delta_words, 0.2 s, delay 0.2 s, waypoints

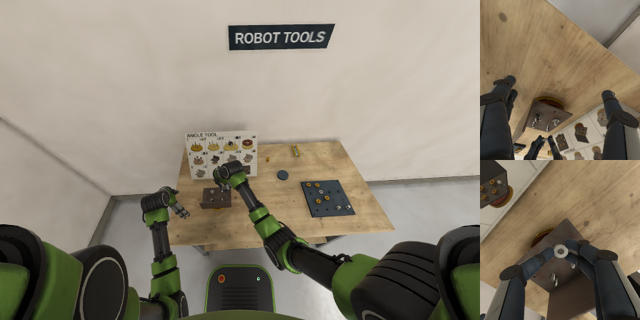R -91 793 432, 1 100 -1, 84 -1 -53, 15, tips 0 -17 145, 12 15 147, -12 14 146. L -305 790 338, 22 97 13, -50 0 86, 126, tips 0 75 145, 12 -74 147, -12 -74 147. Base. Head 0 52. Camera 887, 0 79 62, 100 0 0

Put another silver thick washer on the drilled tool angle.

R left 12 down 10 near 1 tipaway 0 close 14t500505499i500494498m500498499 L right 1 tipaway 0 B500500500 E496499
